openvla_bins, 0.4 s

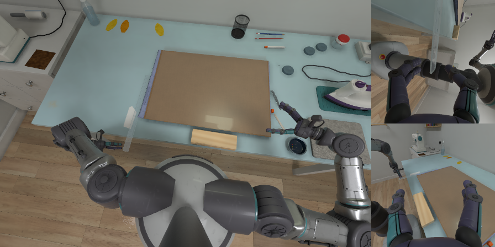R 277 -18 509, -80 -42 42, 55 -79 26, 83, tips 0 -50 96, 8 49 97, -8 49 97. L -301 101 764, 93 10 35, 37 -29 -88, 35, tips 0 23 96, 8 -23 97, -8 -24 97. Camera 758, 0 -37 -93

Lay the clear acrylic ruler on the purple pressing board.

128 128 128 128 128 128 255 128 128 128 128 128 128 128 128 128 147 132 130 128 128 128 88 128 126 128 128 129 128 128 129 128
